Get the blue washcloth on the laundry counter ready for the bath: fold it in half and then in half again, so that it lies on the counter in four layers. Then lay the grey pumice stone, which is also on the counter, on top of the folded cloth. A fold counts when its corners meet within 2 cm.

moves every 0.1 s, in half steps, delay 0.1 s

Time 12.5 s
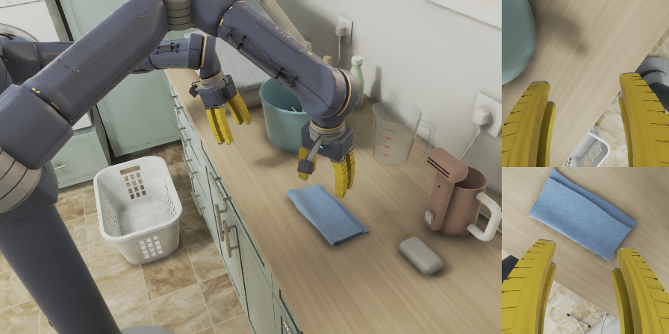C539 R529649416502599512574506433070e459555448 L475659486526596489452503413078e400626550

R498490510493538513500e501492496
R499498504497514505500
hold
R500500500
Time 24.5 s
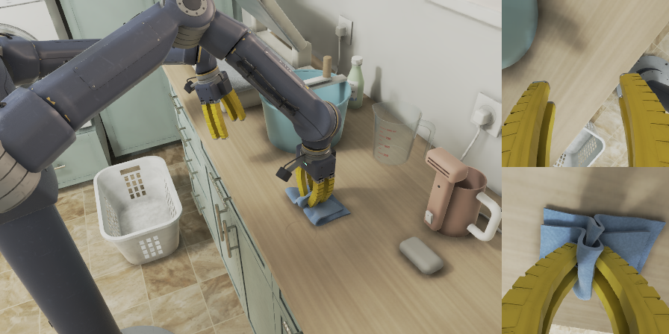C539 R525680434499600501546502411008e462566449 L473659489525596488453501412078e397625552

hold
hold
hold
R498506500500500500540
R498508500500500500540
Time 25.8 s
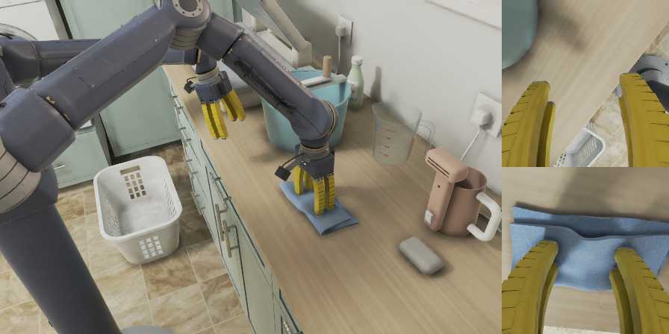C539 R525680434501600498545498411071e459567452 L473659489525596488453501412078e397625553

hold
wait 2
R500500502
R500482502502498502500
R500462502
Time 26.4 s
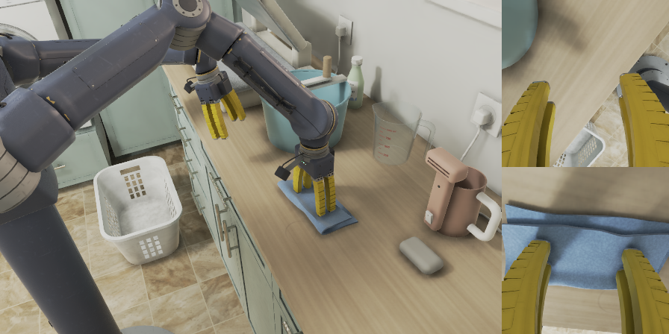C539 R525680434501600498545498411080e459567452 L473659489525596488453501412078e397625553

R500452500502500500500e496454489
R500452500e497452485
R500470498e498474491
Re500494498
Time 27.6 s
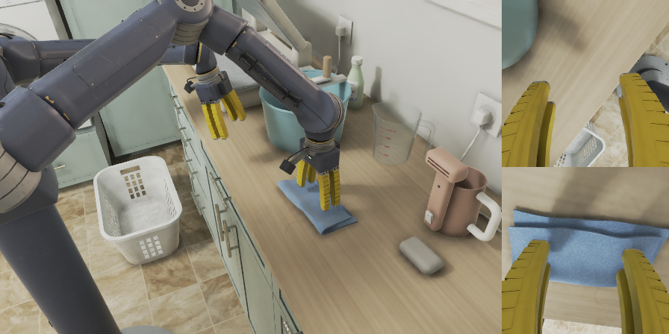C539 R528677434500600500546500411081e461564449 L473659489525596488453501412078e397625553

R504522499
R505512495
R507504489
R509502486
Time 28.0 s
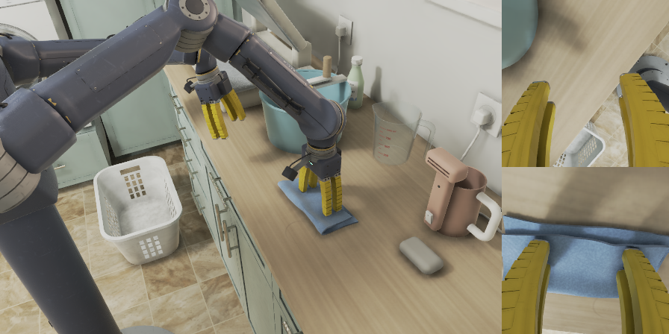C539 R529680433500600500546500411081e463568449 L473659489525596488453501412078e397625553

R510502484
R510502484
R509502486e514498485
hold
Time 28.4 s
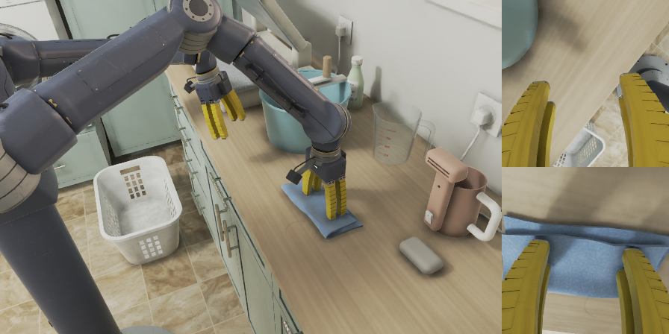C539 R531680430500600500546500411081e465568447 L473659489525596488453501412078e397625553

hold
R500502500500500500500
hold
R500500500
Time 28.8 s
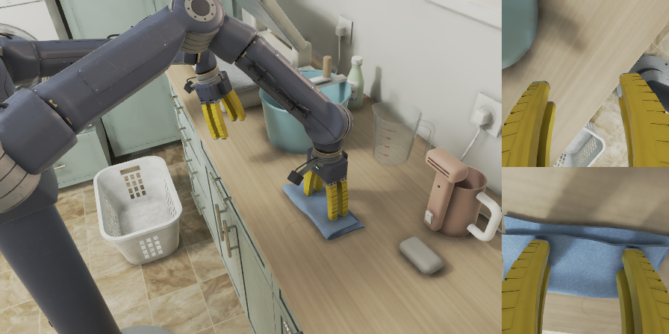C539 R532680430500600500546500411081e466567446 L473659489525596488453501412078e397625553

R498484500
R497470497
R484474488
R472488479
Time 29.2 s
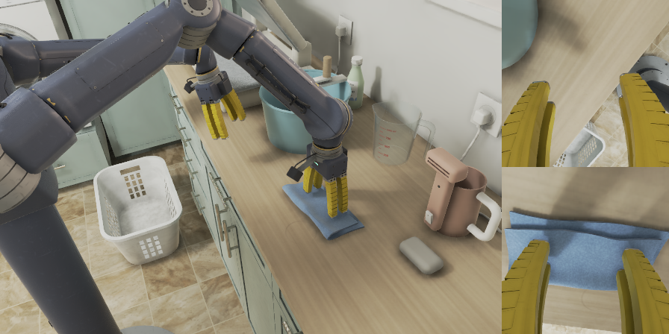C539 R531676429500600500546500411081e465565446 L473659489525596488453501412078e397625553

R472502479
R479510483
R488518491
R497522497e509510496
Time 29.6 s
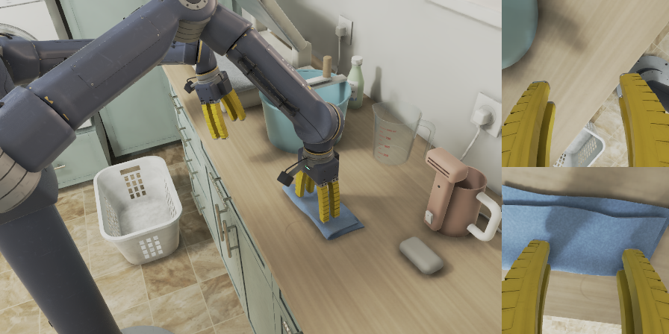C539 R526677425501600500546500411081e464561446 L473659489525596488453501412078e397625553

R506514499500502500500
R512504494500504500500
R512500492500504500500
R512502492500504500500
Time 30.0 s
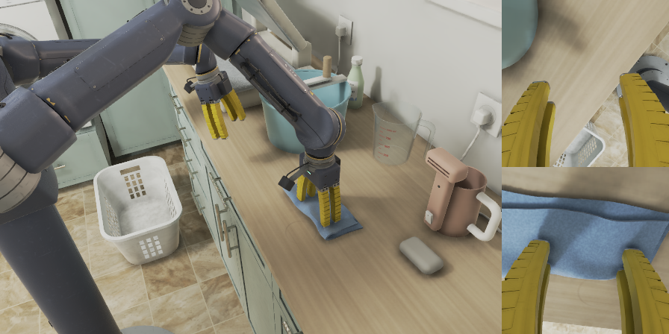C539 R527679424500600500544500410081e465563445 L473659489525596488453501412078e397625553

R512500492500504500500
R512500492500504500500
hold
hold
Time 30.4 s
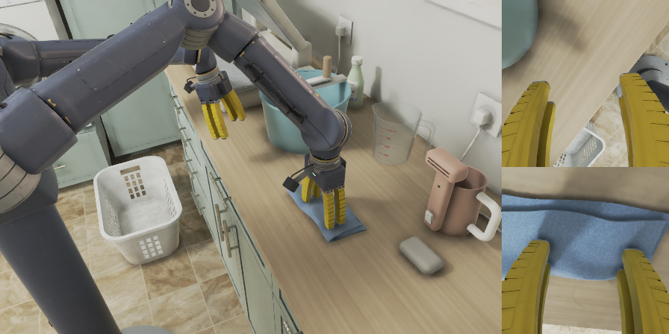C539 R530680423500600500542500409081e467565444 L473659489525596488453501412078e397625553

hold
R500488500
R500478500
R492482500
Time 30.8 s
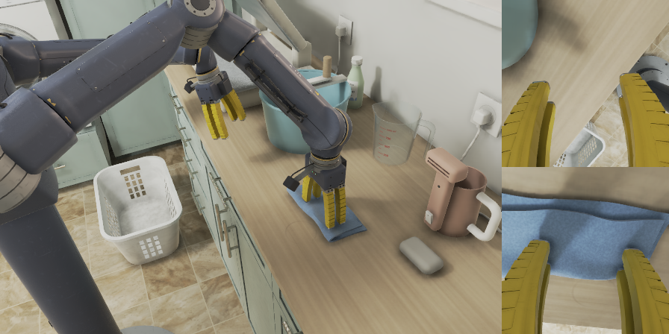C539 R530678422500600500542500409081e467564444 L473659489525596488453501412078e397625553

R485496501
R489508502
R498514502
R502512500500506500500
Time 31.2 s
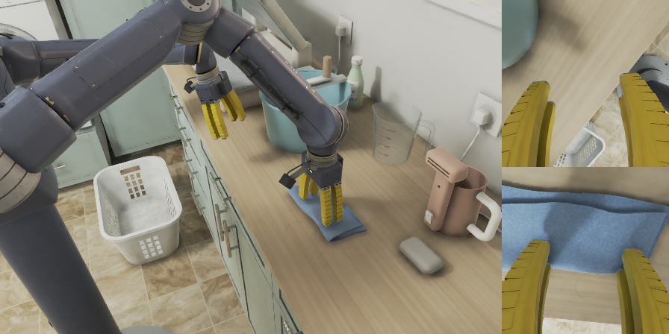C539 R528677423500600500541500409081e465562445 L473659489525596488453501412078e397625553

R506504501500510500500e505506497
R508500502500510500500
R510500500500512500500
R508500502500512500500
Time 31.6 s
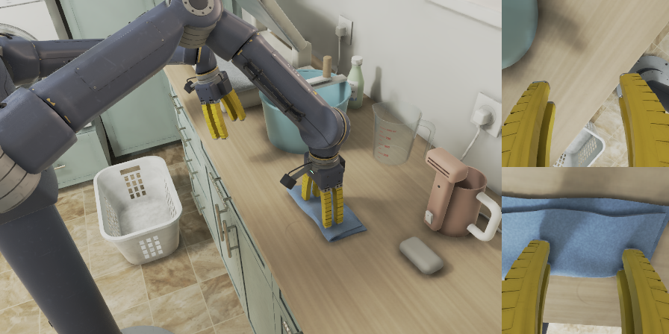C539 R529679423500600500535500406081e466564445 L473659489525596488453501412078e397625553

R506500501500510500500
R504500501
R502500500500502500500
hold
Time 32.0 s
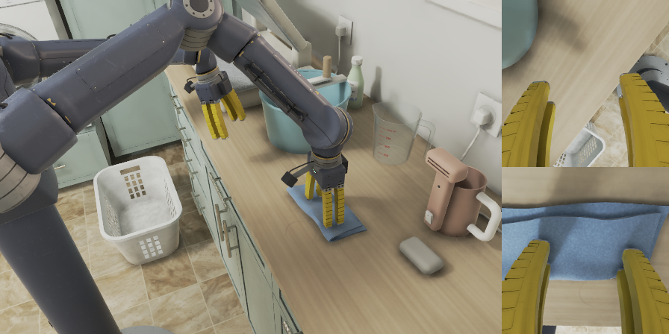C539 R530679423500600500529500404081e466566445 L473659489525596488453501412078e397625553

hold
R509486498500502500460
R521474497498506498460
R539480492497510495460
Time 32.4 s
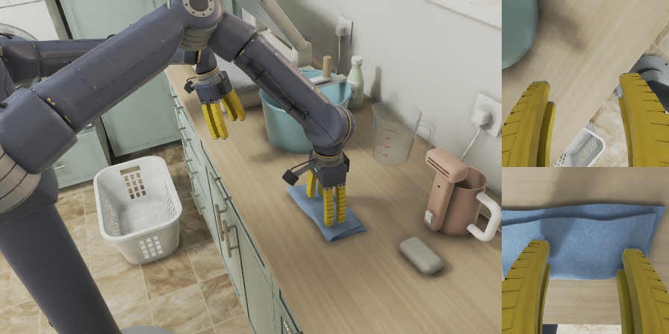C539 R532676423500600500528500404081e466565445 L473659489525596488453501412078e397625553

R550492489495512495500
R558498487495514495460e524524485
R558498489497516493471
R552502489497514493500
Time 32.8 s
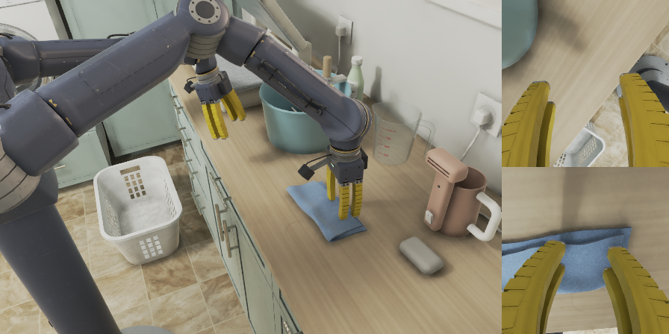C539 R541674421503600496520496402048e469569443 L473659489525596488453501412078e397625553

R545506490495512493500
R528518494
R511528498
R502528500
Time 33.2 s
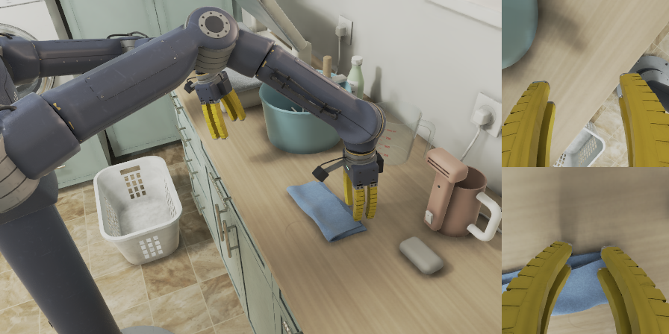C539 R550676419506600494511493401033e473576441 L473659489525596488453501412078e397625553

R500522500
hold
R500504500500500500497
R498504500500500500508
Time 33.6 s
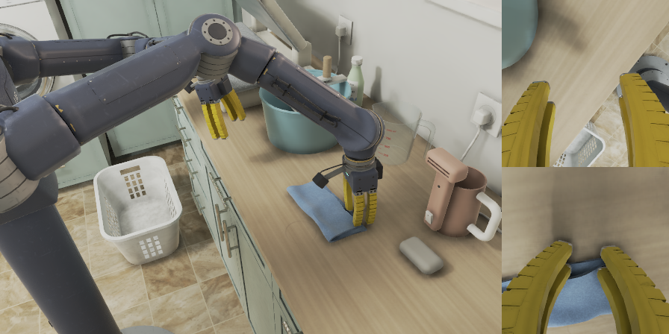C539 R551681419507600494511493401033e474579440 L473659489525596488453501412078e397625553

hold
hold
R500502502
hold
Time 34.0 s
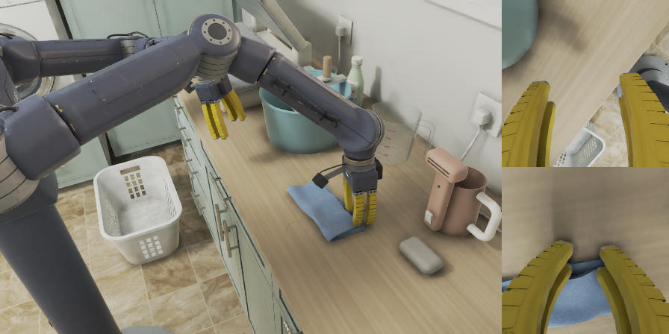C539 R551681419507600494511493401031e474579440 L473659489525596488453501412078e397625553

hold
hold
hold
hold
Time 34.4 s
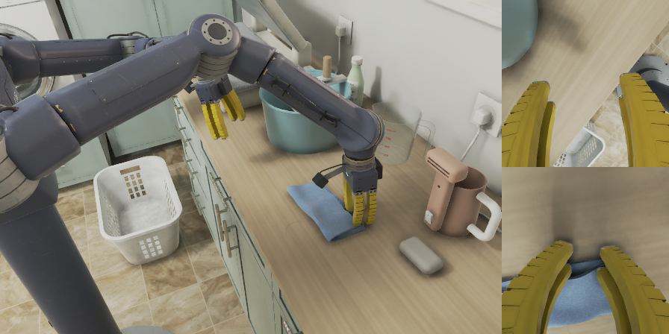C539 R551681419507600494511493401032e474579440 L473659489525596488453501412078e397625553

hold
R500504500500500500516
R500506500
hold
R500504502500500500497
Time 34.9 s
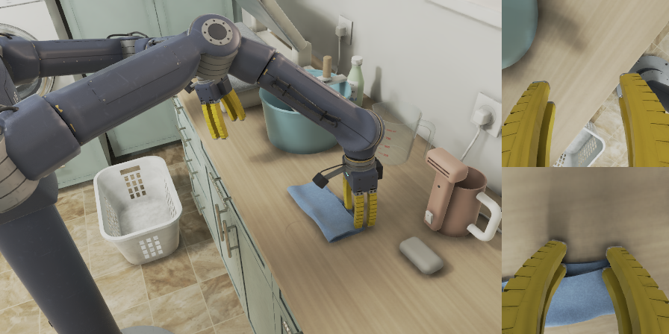C539 R551681419507600493511493401047e474579440 L473659489525596488453501412078e397625553

hold
hold
hold
hold
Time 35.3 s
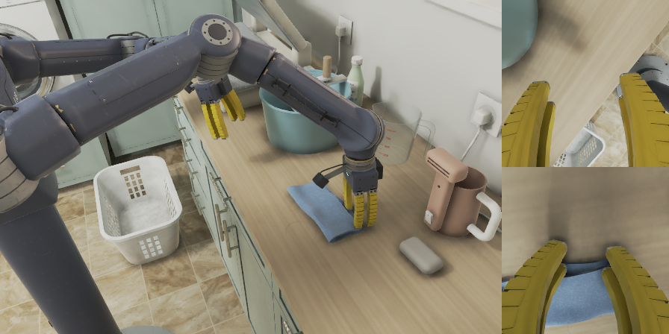C539 R551681419507600494511493401046e474579440 L473659489525596488453501412078e397625553

hold
R498506502500500500514
R498508500
R500506500
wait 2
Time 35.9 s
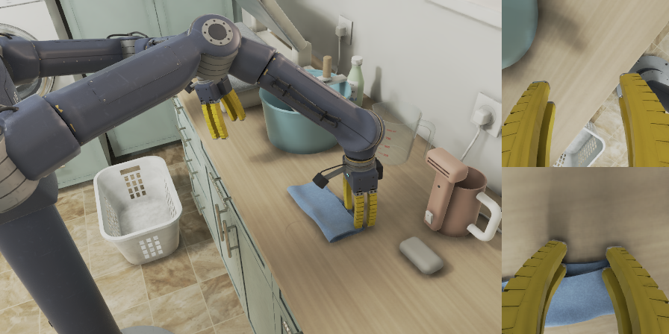C539 R551681419507600494511493401045e474579440 L473659489525596488453501412078e397625553

R498504502
hold
hold
hold
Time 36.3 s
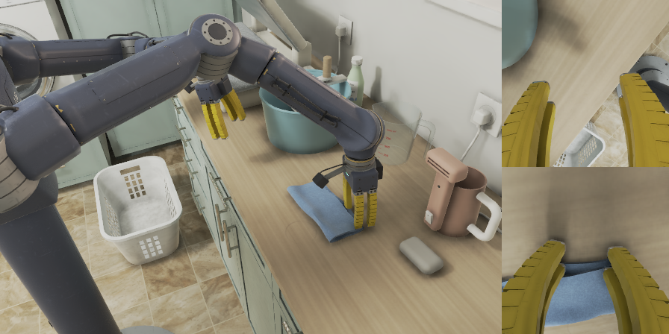C539 R551681419507600494511493401054e474579440 L473659489525596488453501412078e397625553

R500506502
hold
hold
R500484502e498482498
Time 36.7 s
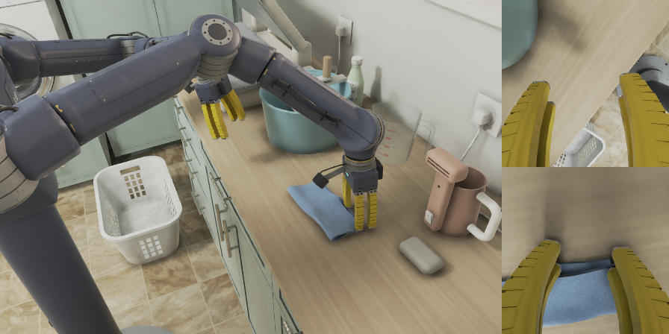C539 R551681419507600494511493401060e474579440 L473659489525596488453501412078e397625553

R496466501500498500500
R481462504502492502500
R461470508503484505500
R444480512503476505500
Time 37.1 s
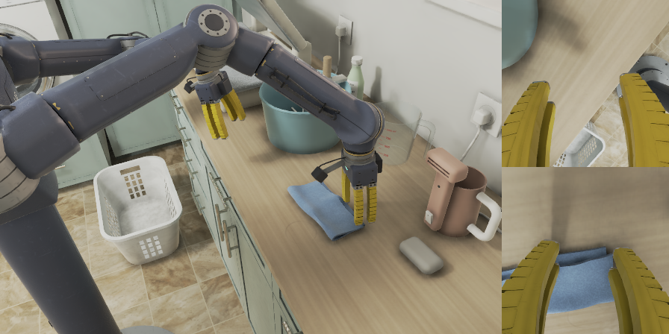C539 R549675419506600495514494401062e473573441 L473659489525596488453501412078e397625553

R432486511505470507500
R427488514504468509500e475448509
R434490512504470509500e479452503
R457494507503482507500e487472501
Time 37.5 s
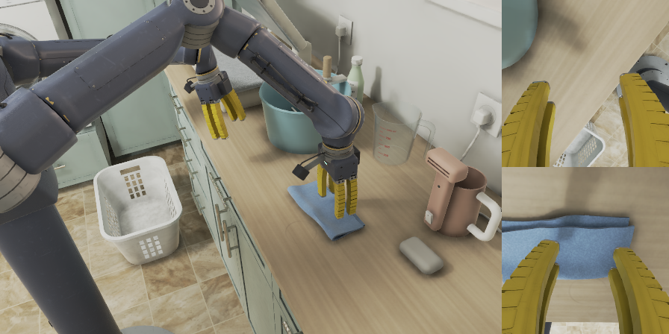C539 R535672422503600499534498406062e467562444 L473659489525596488453501412078e397625553

R487498503
R500500502
hold
R502504502500498500500
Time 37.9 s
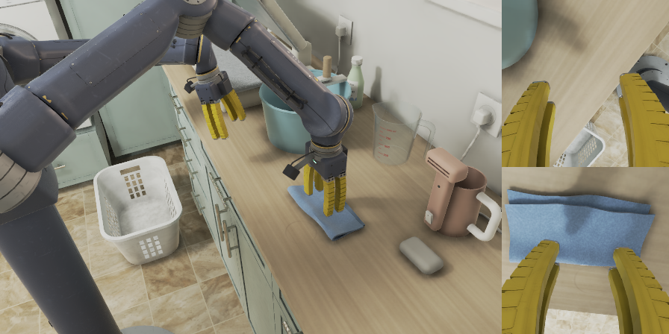C539 R530671423500600500542500409062e465559444 L473659489525596488453501412078e397625553

R504528517500496500500
R504550530500496500500
R501550523500496500500
R503534507
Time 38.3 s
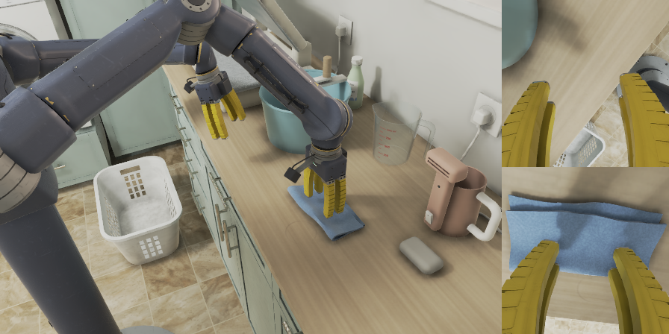C539 R530677426500600500544500410062e465564445 L473659489525596488453501412078e397625553

R502516500
hold
hold
R500508500500500500490
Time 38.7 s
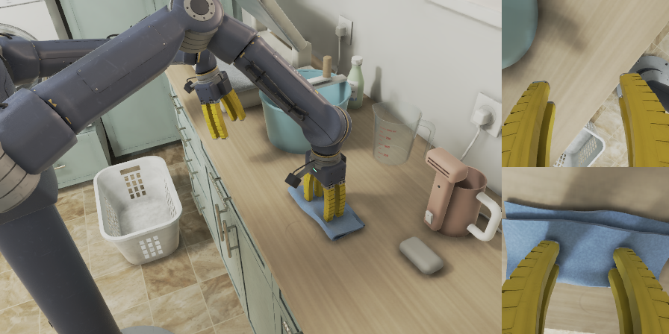C539 R530680427500600500545500410062e466567446 L473659489525596488453501412078e397625553

R500510500500500500490
R500508500500500500490e505500495
R500506500
hold
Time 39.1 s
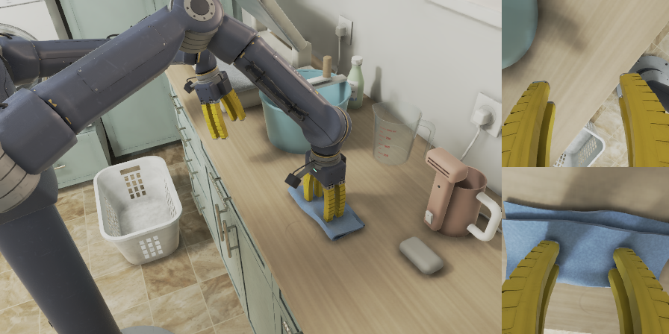C539 R530680427500600500545500410062e466566445 L473659489525596488453501412078e397625553

hold
hold
R500506500500500500490
R498508500500500500490
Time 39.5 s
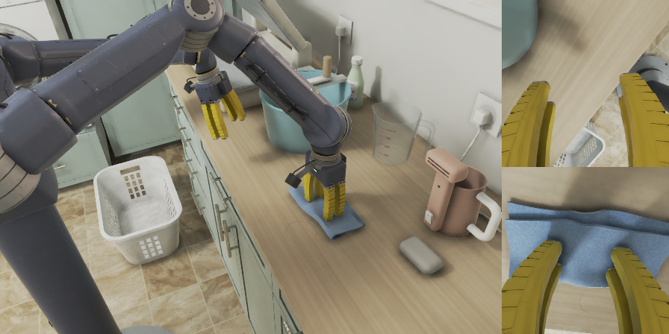C539 R531680427500600500545500411056e466566445 L473659489525596488453501412078e397625553

R498508500500500500490
R498508500500500500490
hold
R498508500500500502490
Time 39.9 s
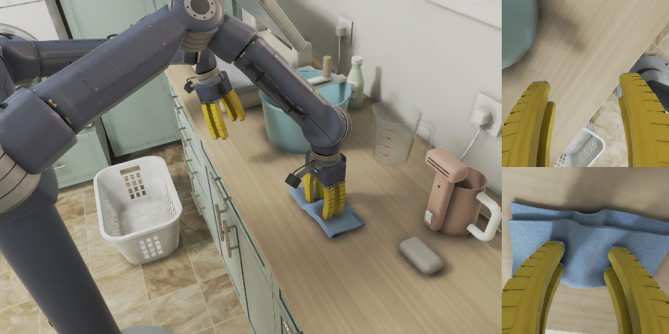C539 R531680427501600500545500411046e466566445 L473659489525596488453501412078e397625553

R498508500500500502490
R498508500500500500490
R498508500500500500490
R498508500500500500490
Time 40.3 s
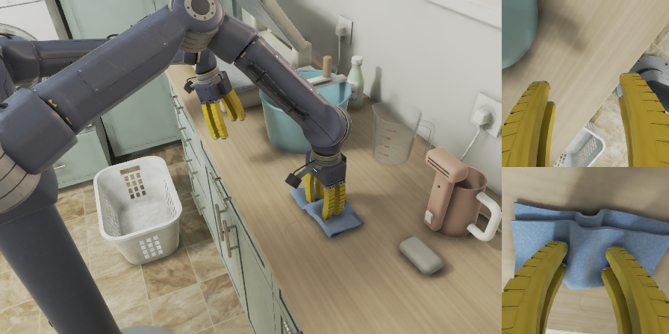C539 R531680427500600500545500411044e466566445 L473659489525596488453501412078e397625553

R498508500500502502490
R498508500500502502490
R498508500500500500490
R498508500500500500490
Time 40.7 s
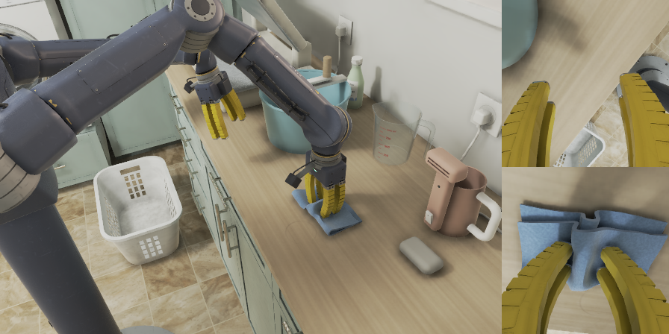C539 R531681427500600500544500410027e466567445 L473659489525596488453501412078e397625553

R498506500500500500490
R498506498500500500490
hold
R498508500500500502490
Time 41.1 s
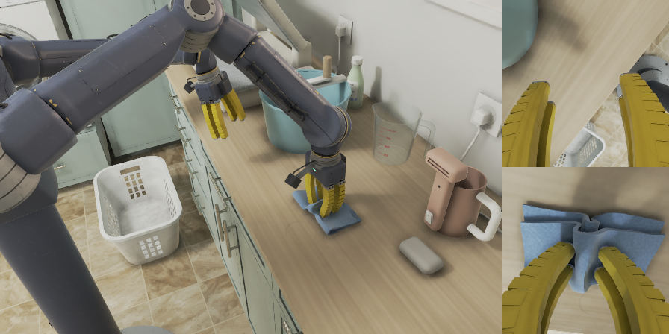C539 R531681427501600500544500410026e466567446 L473659489525596488453501412078e397625553

R498506500500500502490
R498506500500500500490
R498506500500500500490
R498506500500500500492
